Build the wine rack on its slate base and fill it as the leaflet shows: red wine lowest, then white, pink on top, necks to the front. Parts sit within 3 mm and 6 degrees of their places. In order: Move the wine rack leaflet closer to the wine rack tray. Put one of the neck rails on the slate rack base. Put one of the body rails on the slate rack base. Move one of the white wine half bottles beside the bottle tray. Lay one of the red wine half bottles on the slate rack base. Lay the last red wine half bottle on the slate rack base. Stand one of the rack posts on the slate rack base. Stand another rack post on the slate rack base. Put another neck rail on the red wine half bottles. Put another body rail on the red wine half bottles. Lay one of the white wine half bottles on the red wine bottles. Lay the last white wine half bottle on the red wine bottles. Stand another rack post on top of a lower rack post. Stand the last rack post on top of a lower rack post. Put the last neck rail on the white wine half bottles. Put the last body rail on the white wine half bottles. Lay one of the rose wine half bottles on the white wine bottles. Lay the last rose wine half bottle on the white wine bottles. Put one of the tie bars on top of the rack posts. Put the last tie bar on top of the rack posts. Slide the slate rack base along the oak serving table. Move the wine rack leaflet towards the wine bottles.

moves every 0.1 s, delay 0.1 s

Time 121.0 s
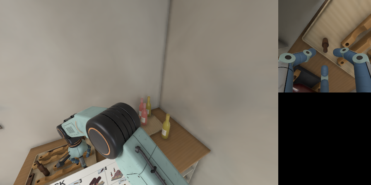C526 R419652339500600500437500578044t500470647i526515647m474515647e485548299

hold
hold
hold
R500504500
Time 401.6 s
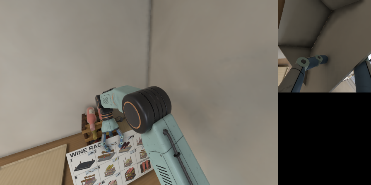C526 R466625342522587455539450422026t500500642i528513647m472513647e505539308

R498501502
R497503503
R497506505
R497509505
R497509505
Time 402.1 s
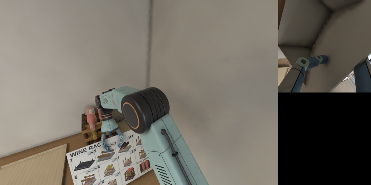C526 R465627343522587455539450423026t500500642i528513647m472513647e504541309

R497507505
R496507508
R495507511
R495507511
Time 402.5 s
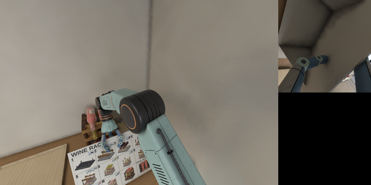C526 R464630346522586455538450423026t500500642i528513647m472513647e502544312

R496506509
R497505506
R497504505
R498503503
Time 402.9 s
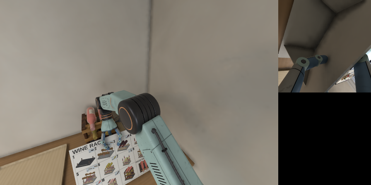C526 R462632350523586455538449423026t500500642i528513647m472513647e499548315

R499502502
hold
hold
Rt500505496i500501500m500501500
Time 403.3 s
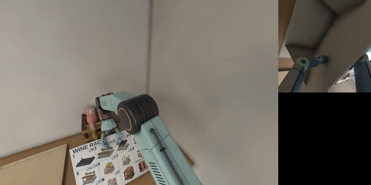C526 R461633351523586455538449423026t500500642i528514647m472514647e499550316

Rt500499500i500499500m500499500
Rt500498500i502501500m498501500
R500501499t500495501i504500500m496500500
Rt500482502i510504500m490504500
R500500500t500463503i521511499m479512499
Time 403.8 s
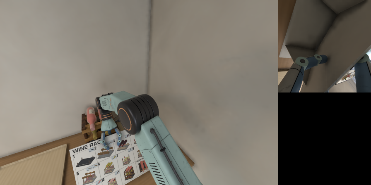C526 R461633351523586455538450423030t500498642i529516647m471516647e499550316

R499495502t500469503i521513499m479513499
R499489503501500501500t500475502i510507499m489508499
R497479506505501502500i499501500m501501500
R495472509509501504500i492496500m508496500
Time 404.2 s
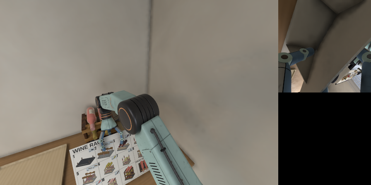C526 R461631352522587456539450422083t500463646i549527647m451527647e499549316

R494467512514501507500i490495500m510495500
R494468513517500509500t500499500m508496500
R495475511513500506500m505497500
R496484508506500503500
